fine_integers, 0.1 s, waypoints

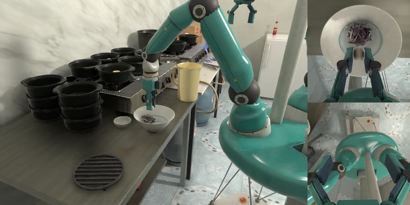R 299 55 463, 0 0 -100, 0 -100 0, 96. L 318 470 126, 0 0 -100, 71 -71 0, 21. Camera -548 777 566, 85 -32 -42, -35 -94 0
29893,5544,46339,31416,14,-9,9598,31822,47005,12643,-29040,-11982,-3,2057

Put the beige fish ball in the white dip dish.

29853,5543,46353,31416,14,-5,9600,31736,47010,12648,-29081,-11779,40,2054
